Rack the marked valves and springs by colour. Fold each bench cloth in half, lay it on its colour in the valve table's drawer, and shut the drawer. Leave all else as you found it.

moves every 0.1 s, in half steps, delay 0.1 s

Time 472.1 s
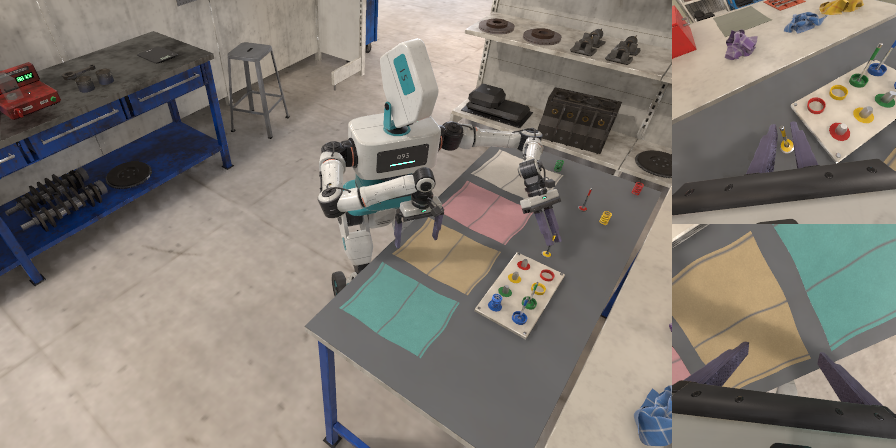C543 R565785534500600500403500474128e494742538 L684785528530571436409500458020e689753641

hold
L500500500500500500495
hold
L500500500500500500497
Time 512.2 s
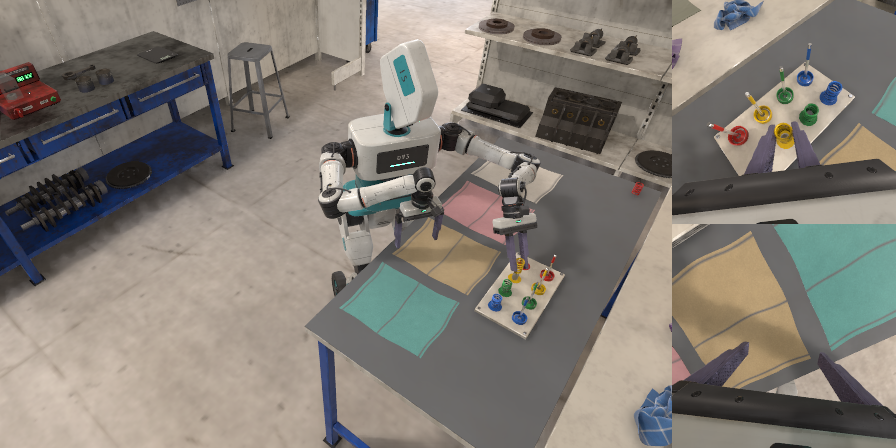C543 R565785534500600500403500474128e495742538 L645785499514582444403500476028e673754598

L500518500
L500518500
L500518500
L500518500
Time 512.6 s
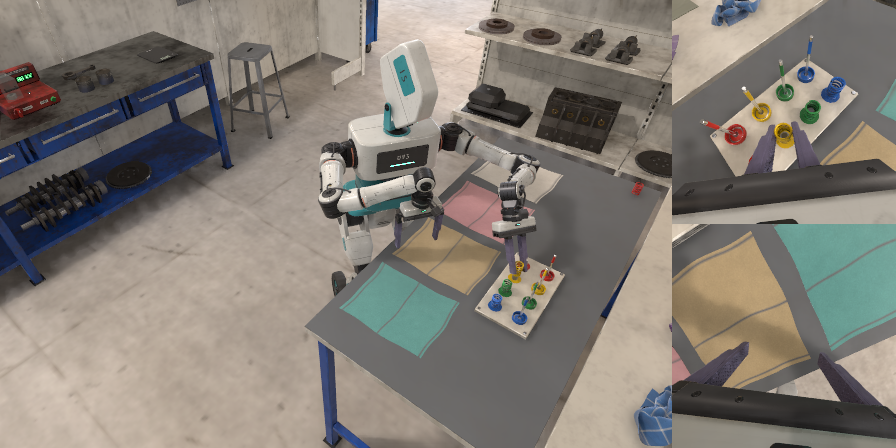C543 R565785534500600500403500474128e495742538 L645789499514582445403500476028e673756599

L500518500
L500518500
L500516500
L500510500
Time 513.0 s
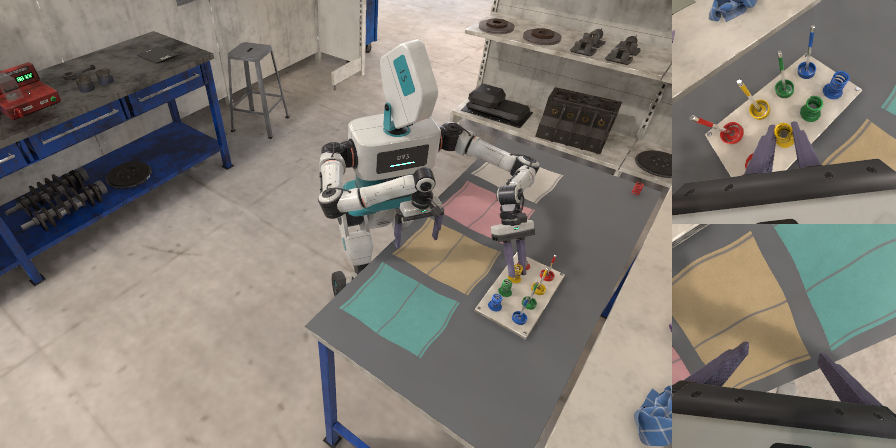C543 R565785534500600500403500474128e495742538 L645793499514582444403500476028e673758599

hold
hold
hold
L500500500500500500520
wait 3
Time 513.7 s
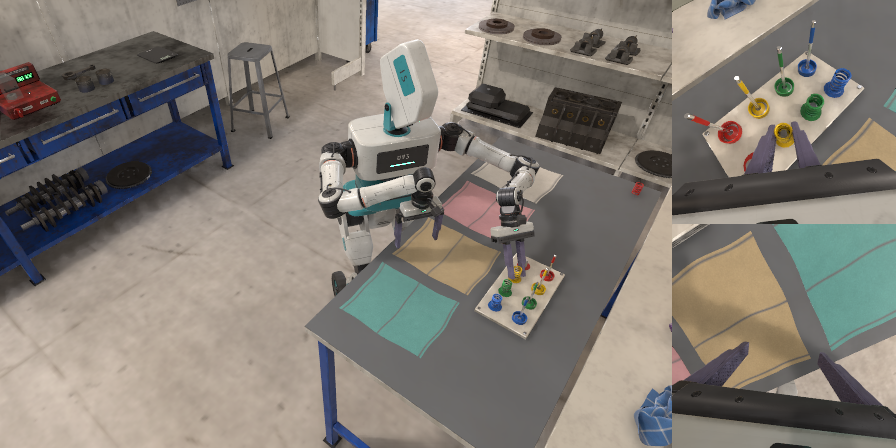C543 R565785534500600500403500474128e495742538 L645794499514582444403500476028e673759599

hold
hold
hold
hold
L500486503e503486503
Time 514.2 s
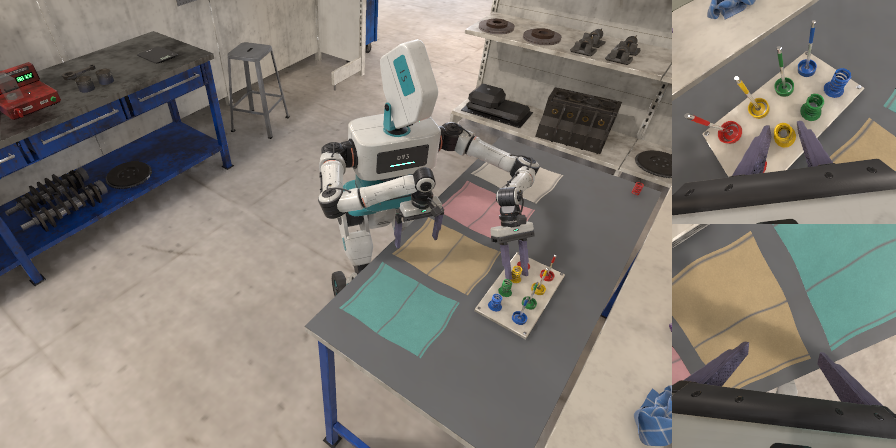C543 R565785534500600500403500474128e495742538 L645794499514582444403500476048e673759599

L499472507
L497460510
L497456513
L505450522
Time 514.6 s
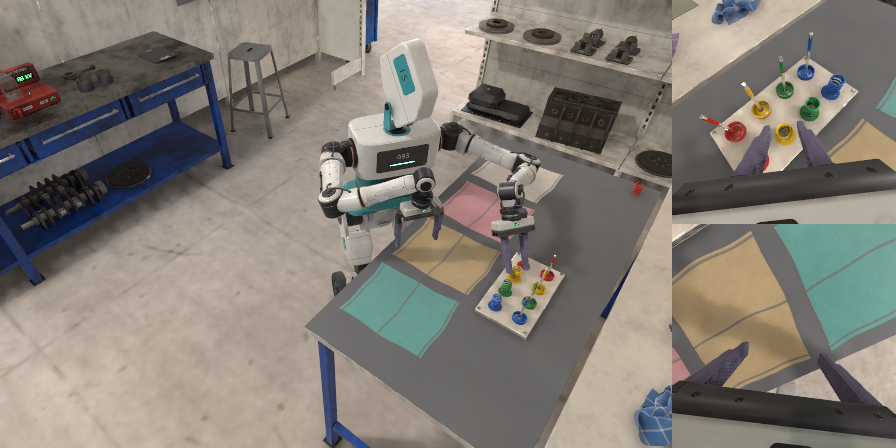C543 R565785534500600500403500474128e495742538 L645787501514582444403500476048e674755600

L516450534500496500500
L537462549498488499500
L555476562498484499503
L567486569498482499500
